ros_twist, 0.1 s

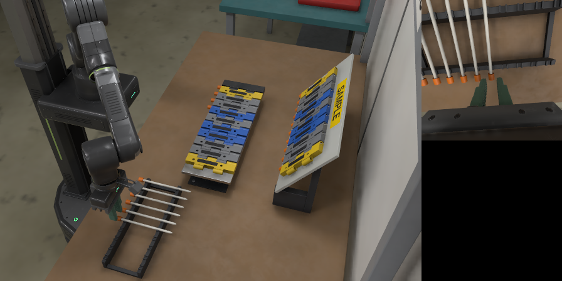R 399 -513 60, 0 0 -100, 0 -100 0, 19. Base. Camera 862 -1085 1009, -22 67 -70, 95 30 -1

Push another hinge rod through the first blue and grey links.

twist: {linear: {x: 0.000, y: 0.000, z: -0.052}, angular: {x: 0.00, y: 0.00, z: 0.00}}
gripper: {position: 0.019}
cmd_vel: {linear: {x: 0.000, y: 0.000}, angular: {z: 0.00}}
